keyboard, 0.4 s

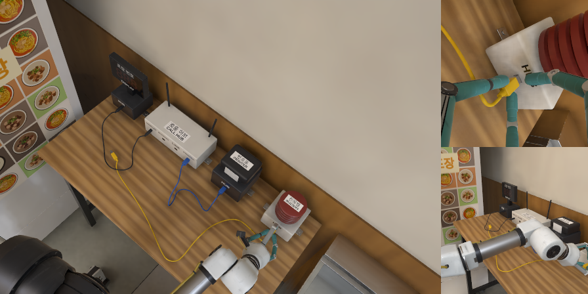R 304 1281 432, 48 59 65, 87 -43 -25, 21, tips 0 -15 202, 19 11 196, -14 4 202. Base. Camera 1335, 9 86 51, 99 -10 0

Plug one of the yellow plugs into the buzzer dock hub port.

> d2 f2 w2 i2 l2 x15
